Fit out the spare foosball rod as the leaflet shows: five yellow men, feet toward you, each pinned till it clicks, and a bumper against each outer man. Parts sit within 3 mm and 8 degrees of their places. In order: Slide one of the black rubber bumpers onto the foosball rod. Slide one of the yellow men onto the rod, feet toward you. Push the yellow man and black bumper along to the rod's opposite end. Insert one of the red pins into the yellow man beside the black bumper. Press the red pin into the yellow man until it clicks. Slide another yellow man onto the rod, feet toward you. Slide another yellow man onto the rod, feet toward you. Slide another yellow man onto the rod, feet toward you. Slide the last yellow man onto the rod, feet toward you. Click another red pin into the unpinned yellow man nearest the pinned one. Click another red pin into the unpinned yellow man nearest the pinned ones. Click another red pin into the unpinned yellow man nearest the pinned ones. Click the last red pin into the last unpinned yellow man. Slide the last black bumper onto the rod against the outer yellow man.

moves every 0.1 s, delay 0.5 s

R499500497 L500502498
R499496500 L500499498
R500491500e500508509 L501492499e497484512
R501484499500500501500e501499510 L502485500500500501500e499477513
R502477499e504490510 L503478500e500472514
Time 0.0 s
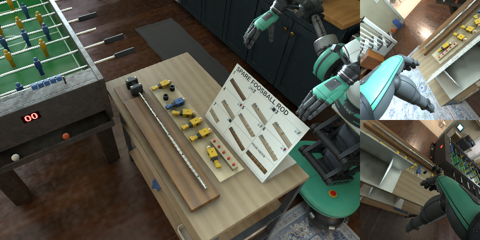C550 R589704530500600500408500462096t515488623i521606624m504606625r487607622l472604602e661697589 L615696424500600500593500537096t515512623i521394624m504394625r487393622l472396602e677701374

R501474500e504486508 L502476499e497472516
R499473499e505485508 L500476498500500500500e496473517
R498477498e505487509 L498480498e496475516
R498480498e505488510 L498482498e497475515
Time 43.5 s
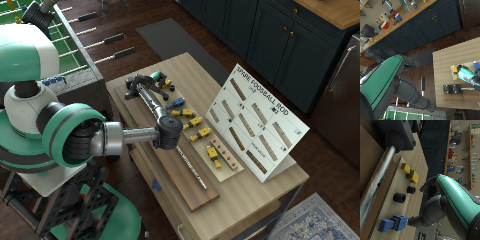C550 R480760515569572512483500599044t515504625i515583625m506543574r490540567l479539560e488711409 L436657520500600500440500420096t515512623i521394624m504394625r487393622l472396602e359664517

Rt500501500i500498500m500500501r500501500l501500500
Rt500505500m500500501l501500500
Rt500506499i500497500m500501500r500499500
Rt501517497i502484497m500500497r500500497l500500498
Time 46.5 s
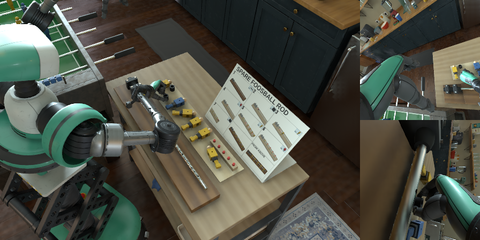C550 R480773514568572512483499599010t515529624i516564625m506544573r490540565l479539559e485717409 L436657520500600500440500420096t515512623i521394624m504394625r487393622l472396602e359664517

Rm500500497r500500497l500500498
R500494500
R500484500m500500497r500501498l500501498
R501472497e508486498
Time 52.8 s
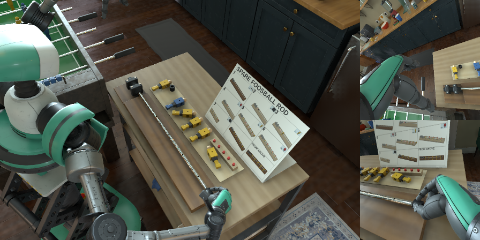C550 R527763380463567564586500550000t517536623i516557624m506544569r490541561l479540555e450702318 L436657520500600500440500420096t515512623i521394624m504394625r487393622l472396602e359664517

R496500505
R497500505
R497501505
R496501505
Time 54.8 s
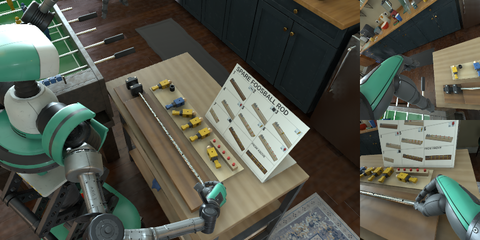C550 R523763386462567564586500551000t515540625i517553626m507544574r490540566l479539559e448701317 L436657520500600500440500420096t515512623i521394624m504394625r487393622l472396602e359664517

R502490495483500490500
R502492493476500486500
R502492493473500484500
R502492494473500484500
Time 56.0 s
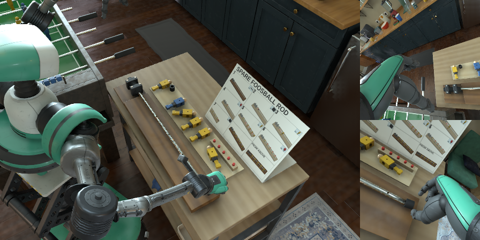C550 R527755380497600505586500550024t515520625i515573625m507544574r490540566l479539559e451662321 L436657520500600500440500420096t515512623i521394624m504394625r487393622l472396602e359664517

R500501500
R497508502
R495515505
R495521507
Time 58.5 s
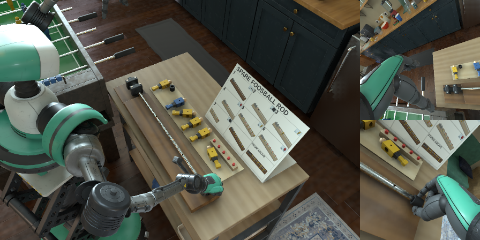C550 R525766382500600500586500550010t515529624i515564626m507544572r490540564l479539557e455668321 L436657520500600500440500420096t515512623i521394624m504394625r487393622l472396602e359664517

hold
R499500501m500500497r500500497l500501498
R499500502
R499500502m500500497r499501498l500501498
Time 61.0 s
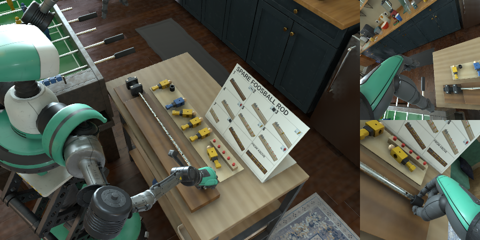C550 R521767389500600500586500550011t515529624i515564626m507545563r490543556l478542550e456672321 L436657520500600500440500420096t515512623i521394624m504394625r487393622l472396602e359664517

Rt501510497i502489497
R500500500t500503499i500496499
Rt500499500i500501500
Rt500499500i500501500
Rt500498500i500502500
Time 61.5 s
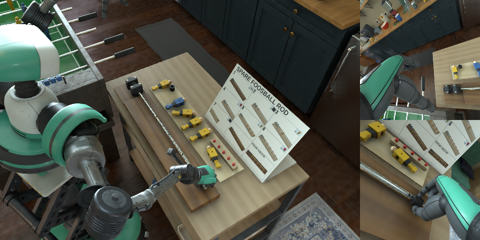C550 R520767390500600500586500550013t515527624i515566626m507545563r490543556l478542550e456673321 L436657520500600500440500420096t515512623i521394624m504394625r487393622l472396602e359664517

Rt500498500i500502500
Rt500495500i500506500m500500502r500499501l500499501
Rt500491500i500510500m500499505r500499502l501497503
Rm500498507r500498506l500499504
Rm499499507r500499504l500499503
Ri500501500m499500506r500499507l500499505
Rl501499504
Rm500500502r500499504l501500504
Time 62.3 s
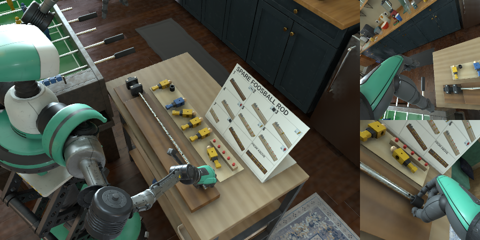C550 R520767390500600500586500550021t515522624i515572626m507545565r490542557l478540552e456673321 L436657520500600500440500420096t515512623i521394624m504394625r487393622l472396602e359664517

hold
R500498500
R500492500
R501484500
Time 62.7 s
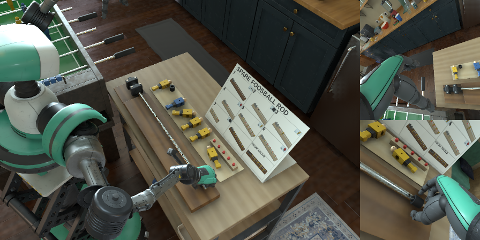C550 R520767390500600500586500550028t515517624i515576626m506544573r490541564l478539557e456673321 L436657520500600500440500420096t515512623i521394624m504394625r487393622l472396602e359664517

R501476503500497500500
R500473510500492500500
R497482528500481500500
R495494546500471500500e526500514
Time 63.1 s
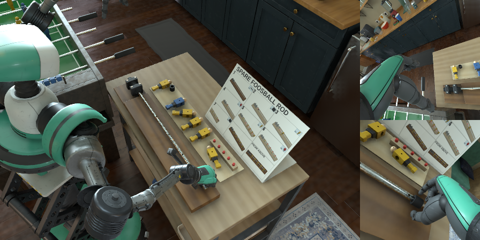C550 R520764390500600500586500550028t515517624i515576626m506543574r490540566l479539559e456672321 L436657520500600500440500420096t515512623i521394624m504394625r487393622l472396602e359664517

R495501557500466500500e535514517
R495502561500464500500e538524520
R494502562500464500500
R494500562501464500500
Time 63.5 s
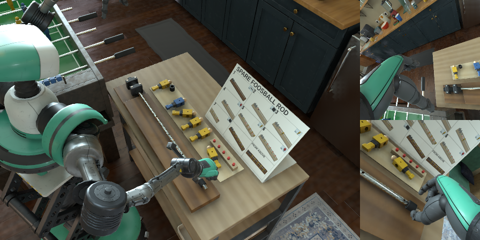C550 R520756396500600500578500562028t515517624i515576626m506543574r490540566l479539559e456666323 L436657519500600500440500420096t515512623i521394624m504394625r487393622l472396602e359664517

R494498560501463500500
R494498560501463500500
R493500560501465500500
R492502559500467499500
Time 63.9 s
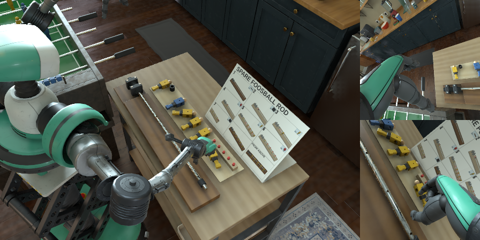C550 R518757421500600499537501593028t515517624i515576626m506543574r490540566l479539559e473675332 L436657520500600500440500420096t515512623i521394624m504394625r487393622l472396602e359664517

R493507555500473499500
R495511549501479500500
R496510536501486500500e507513541
R497507523500493499500
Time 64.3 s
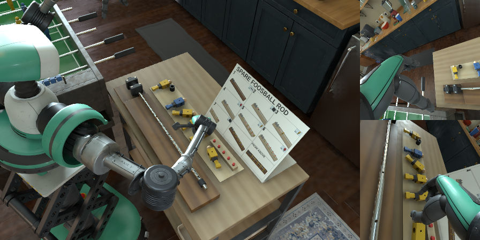C550 R515756448499600500484500599028t515517624i515576626m506543574r490540566l479539559e488691350 L436657519500600500440500420096t515512623i521394624m504394625r487393622l472396602e359664517

R499503510500497499500
hold
hold
hold
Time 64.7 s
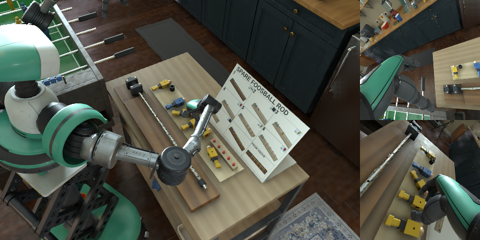C550 R513761469499600500451500587028t515517624i515576626m506543574r490540566l479539559e494701373 L436657520500600500440500420096t515512623i521394624m504394625r487393622l472396602e359664517

R501506500
R502513500
R502517500
R502518499
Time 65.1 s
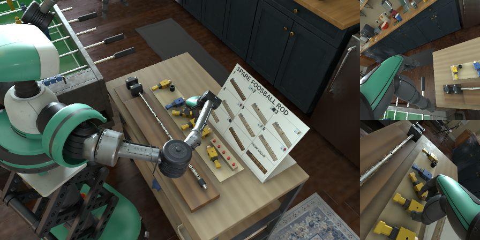C550 R512761471500600500450500587028t515517624i515576626m506543574r490540566l479539559e494702376 L436657520500600500440500420096t515512623i521394624m504394625r487393622l472396602e359664517

R501516499
R500512500
R499506501
hold
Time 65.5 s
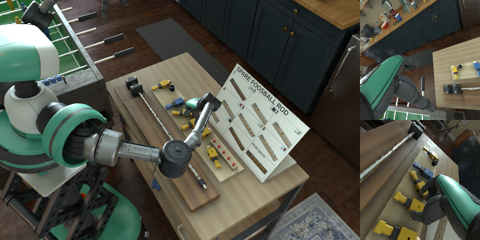C550 R513766471500600500450500587028t515517624i515576626m506543574r490540566l479539559e494704377 L436657520500600500440500420096t515512623i521394624m504394625r487393622l472396602e359664517

hold
hold
hold
Rt500503500i500496500
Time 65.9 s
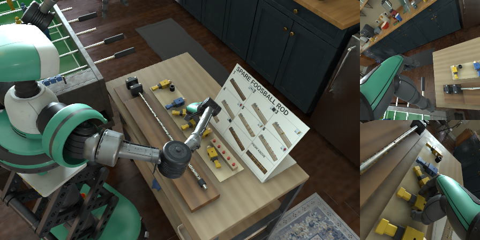C550 R513771471500600500450500587028t515517624i515576626m506543574r490540566l479539559e494706378 L436657520500600500440500420096t515512623i521394624m504394625r487393622l472396602e359664517

Rt500505500i500494500
Rt500505500i500493500
Rt500504500i500493500
Rt500504500i500493500
Rt500504500i500493499
Rt500501500i500496499
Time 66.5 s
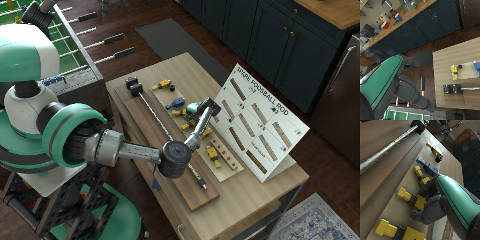C550 R513771471500600500450500587024t515519624i515573626m506543574r490540566l479539559e494706378 L436657520500600500440500420096t515512623i521394624m504394625r487393622l472396602e359664517

Rt501509498i502489497m500500499r500500499l500500499
Rt502517495i503483494m500500497r500500497l500500497
Rt502523493i503478492
Ri503479493m500500497r500500497l501500497
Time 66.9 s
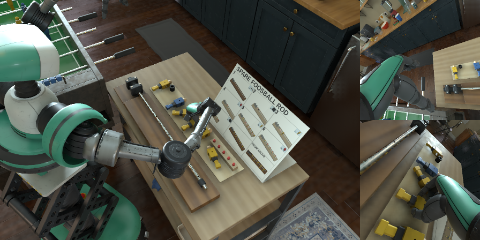C550 R513771471500600500450500587017t515523625i515567626m506543574r490540566l479539559e494706378 L436657520500600500440500420096t515512623i521394624m504394625r487393622l472396602e359664517

R500498500m500500497r500500497l501501498
R500489500m500500497r500500497l501501498
R501479499m500500497r500500497l500500498
R502469494
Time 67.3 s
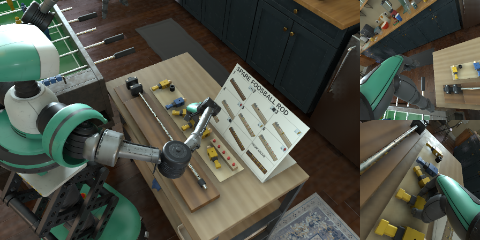C550 R513771471500600500450500587016t515524624i515565625m506543571r490540563l479539557e494706378 L436657520500600500440500420096t515512623i521394624m504394625r487393622l472396602e359664517

R503465485t502521494m500500497r500501497l500500498
R504473468
R504486450500500500500m500500497l500501498
R505495440m500501498r499501499
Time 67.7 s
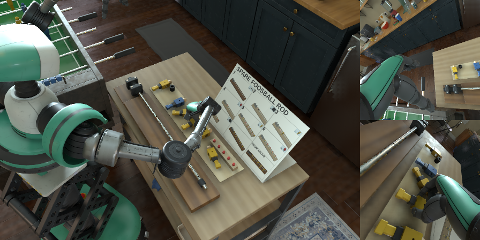C550 R513767471500600500450500587015t515524624i516565625m506544568r491540560l479540554e494704377 L436657520500600500440500420096t515512623i521394624m504394625r487393622l472396602e359664517

R506498437
R507500436
R508500437m500501499r500502499l500501499
R506500436
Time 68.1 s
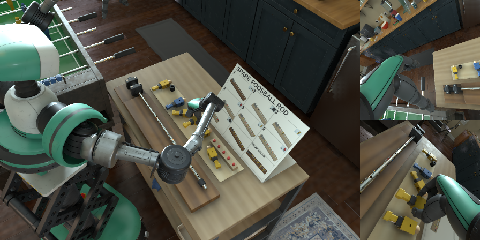C550 R515756458501600500450500587015t515524624i516565625m506544565r491541557l479540552e493698365 L436657520500600500440500420096t515512623i521394624m504394625r487393622l472396602e359664517

R503499434e477477468
R506500434e477480473
R510500435
R510501435
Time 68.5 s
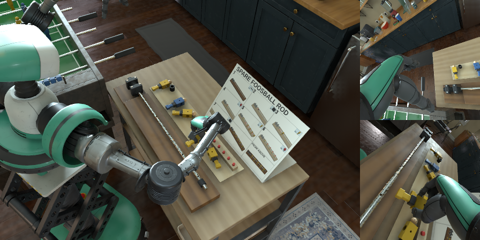C550 R518755431501600501450500587016t515524624i516565625m506545563r490542556l478541551e486688346 L436657520500600500440500420096t515512623i521394624m504394625r487393622l472396602e359664517

R507501438
R503507447
R501514458
R499517476
